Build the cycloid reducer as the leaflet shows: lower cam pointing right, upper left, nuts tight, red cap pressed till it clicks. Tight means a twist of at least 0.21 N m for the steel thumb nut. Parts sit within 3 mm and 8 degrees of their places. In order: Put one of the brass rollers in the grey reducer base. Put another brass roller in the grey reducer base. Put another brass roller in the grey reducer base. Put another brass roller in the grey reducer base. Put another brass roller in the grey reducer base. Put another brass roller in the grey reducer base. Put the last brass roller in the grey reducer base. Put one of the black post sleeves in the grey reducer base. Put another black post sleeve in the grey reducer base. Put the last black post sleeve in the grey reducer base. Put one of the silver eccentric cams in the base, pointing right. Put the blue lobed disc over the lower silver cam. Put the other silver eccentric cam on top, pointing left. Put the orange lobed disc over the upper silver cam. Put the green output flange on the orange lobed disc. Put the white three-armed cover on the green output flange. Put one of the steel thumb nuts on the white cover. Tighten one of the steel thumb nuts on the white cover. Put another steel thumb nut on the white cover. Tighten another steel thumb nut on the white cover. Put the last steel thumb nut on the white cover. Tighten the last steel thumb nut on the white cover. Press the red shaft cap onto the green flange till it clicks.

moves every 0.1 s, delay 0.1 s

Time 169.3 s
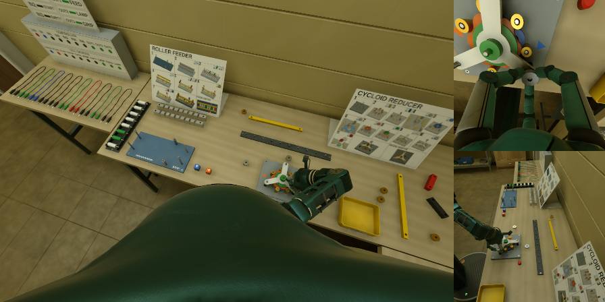C561 R577707315500600499571500430022t500481651i517510651m484509651e537634269

R502499499500558499500i466481474m534482474
R501499499500557499500i466481474m534482474
R501499499500556499500t500518491i476487485m524488485
R501499499500554499500t500504498i494497497m506497497
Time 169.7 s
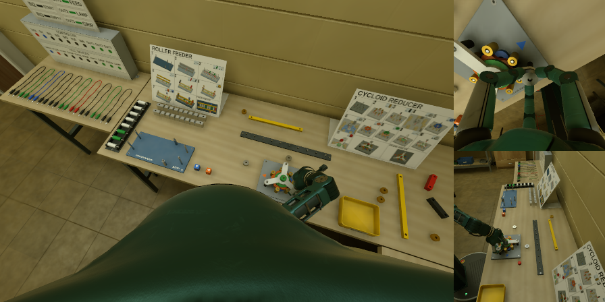C561 R577707315499600499495499400022t500481651i517510651m484509651e524641261

R501498499500547499500t500499500i501500500m499500500
R500499499501513499500t500499500
R500500499500475499500t500499500i501501500m499500500
R500500499499453499500t500498500i502501500
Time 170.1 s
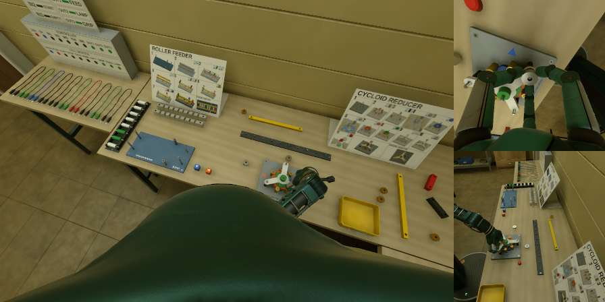C561 R577707315500600500457500410027t500479652i519511652m481511652e517643259

R500500499500445500500t500493500i506503500m494503500
R500500500500443501500t500491500i506503501m493504500
R500500501500442501500t500494501i505503501
R500500501500442501500
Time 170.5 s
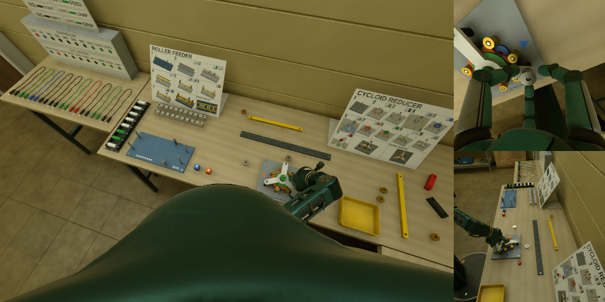C561 R577707315501600499533499406040t500471652i524514652m476514652e526640263

R500500500500442501500
R499499500500442501500
R499499500499442501500
R499499501499443501500
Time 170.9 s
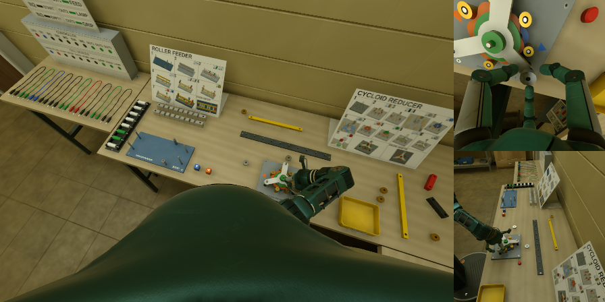C561 R577707315501600500593499463044t500470653i526515652m474515652e539632271

R499500501499443501500
R499500500499443500500
R499499500499443500500
R498499500499443500500
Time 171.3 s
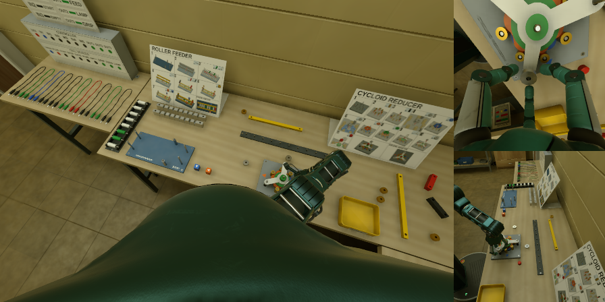C561 R577707315501600500590499544044t500470653i526515652m474515652e547622283

R499499501499443500500
R499500500500443500500
R499500500500443500500
R499500500500443499500
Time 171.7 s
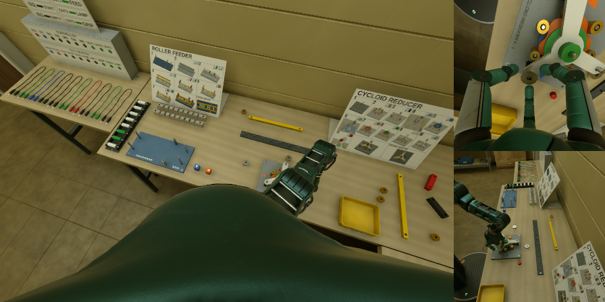C561 R577707315499600501528500596044t500470653i526515652m474515652e542622288

R499500500500443499500
R499501500500443499500
R499501500500443499500
R499500499500443499500
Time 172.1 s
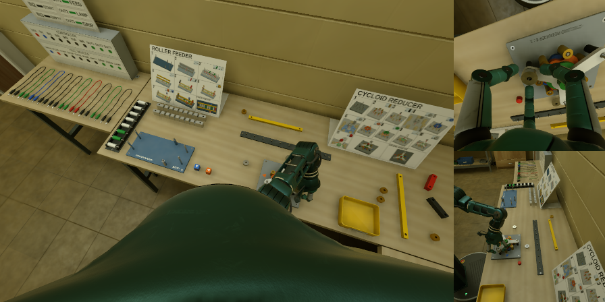C561 R577707315499600500448499585044t500470653i526515652m474515652e529633281

R499500499500443499500t500501500
R500500500500443499500t500507500i495497500m504497501
R500500500501443500500t500512500i490494500m509495501
R500500500501445500500t500506500m510494500
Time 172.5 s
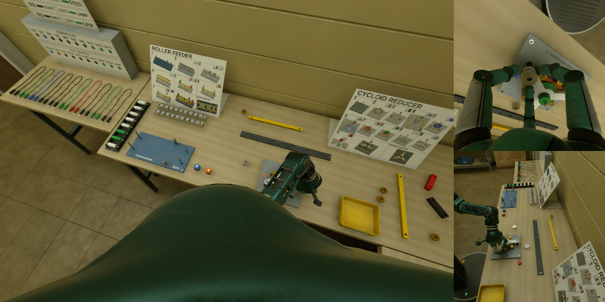C561 R577707315500600499402500518038t500474653i523513653m475514653e519640270

R500500500501448500500t500506500i495497500m505497500
R500500500501457499500t500504498i496498498m504498498
R500500500501477499500t500515493i484491491m515491491
R500500500501493500500t500522488i474485483m526485483
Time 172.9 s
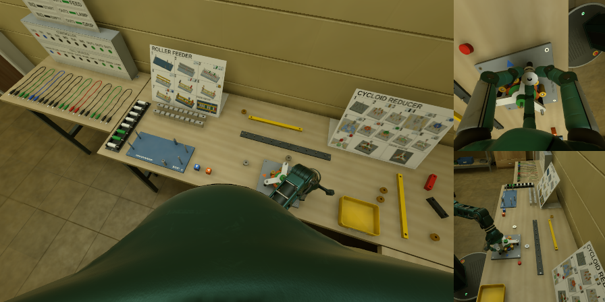C561 R577707315501600499412500452025t500480653i518510653m481511653e515643261

Rt500519490i477487485m523487486
Rt500513494i482490490m516491491
R500499499500508500500m516491491
R499499499500526500500m517490491
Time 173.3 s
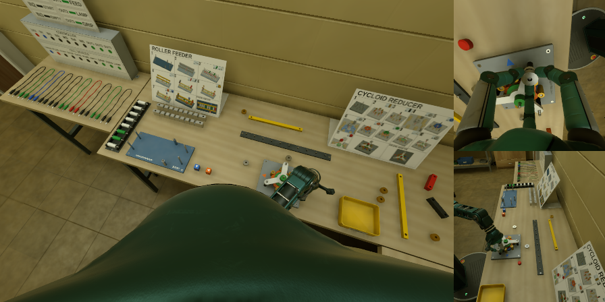C561 R577707315500600500412500452023t500481652i517510652m482510652e515643260

R499500499500542500500t500514494
R499500500500551500500t500516492i480488488m519489489
R499500500500556501500t500518491i477487486m522488487
R499500500500558501500t500519490i475486484m524487485
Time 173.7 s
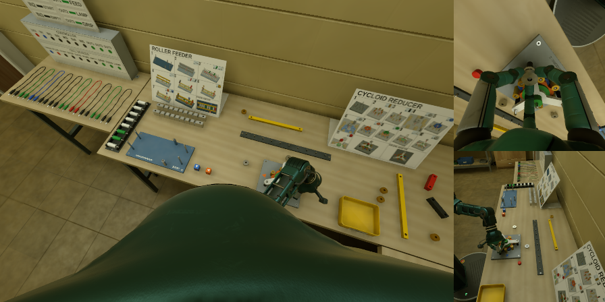C561 R577707315500600500401500511023t500481652i517510652m483510652e517642265

R499499500499558500500m523487486
R499499501499557500500
R499499501500557500500t500519490
R500499501500557501500
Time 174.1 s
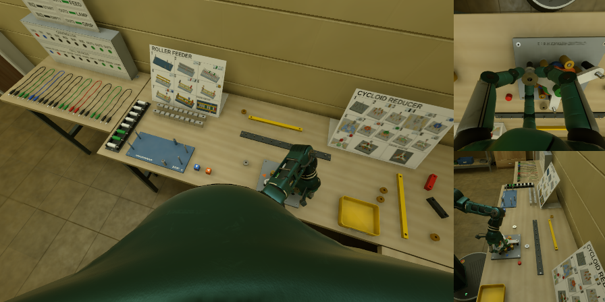C561 R577707315501600500442500582022t500481652i517510652m483510652e525636277

R500499501500557501500
R500499501500557501500
R500499501500557500500
R500499501501557500500
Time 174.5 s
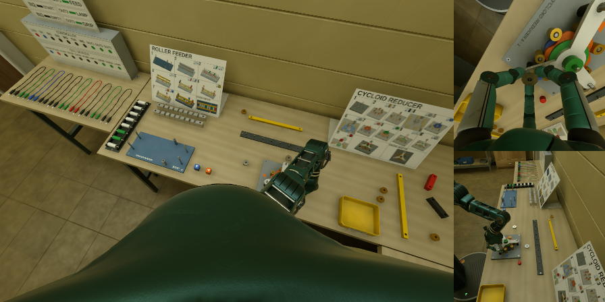C561 R577707315500600499522500598022t500481652i517510652m483510652e537626287

R501499501501557500500
R501499501501558501500
R501499501501558500500
R501499501501557500500
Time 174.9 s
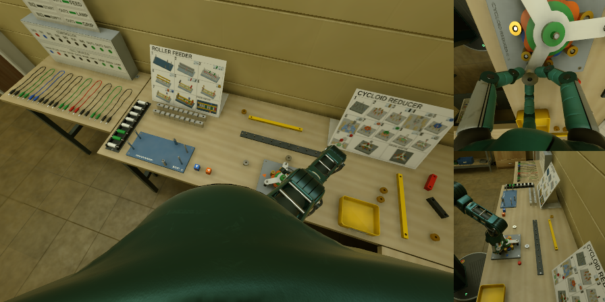C561 R577707315500600499587500549022t500481652i517510652m483510652e547619287

R502499500501557500500
R502499500501557500500
R502499500501557499500
R502499500501557499500
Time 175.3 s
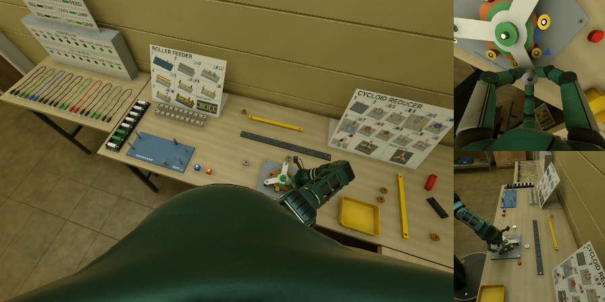C561 R577707315500600499595500469022t500481652i517510652m483510652e543628276

R502499500501558499500
R501499499501558499500
R501498499501558499500m523488486
R501499499500557499500m523488486
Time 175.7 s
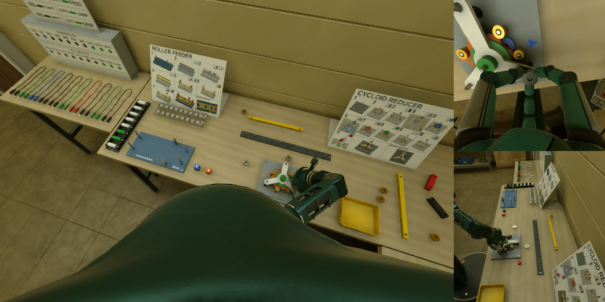C561 R577707315500600500540500408022t500481652i517510652m483510652e531638265

R501499499500557499500t500515493i481488489m518491490
R501498499500554499500t500505498i493496497m506497497
R500498499500550499500t500499500i501500500m499500500
R500499499500521499500t500499500
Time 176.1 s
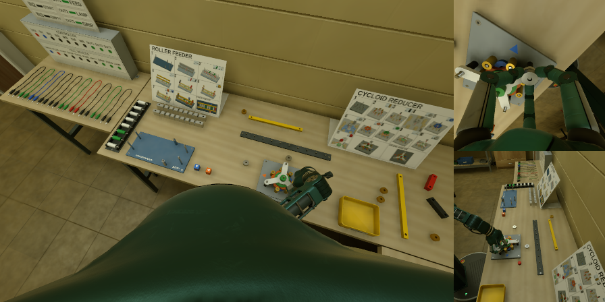C561 R577707315499600500462499408024t500480652i518510652m482510652e519643260

R500499499500483498500t500499500i501501500m499501500
R501500498500457499500t500498499i501501499m498501499
R501500499500446500500t500494500i505503500m495503500
R501500500500443500500t500491499i507504500m494504500
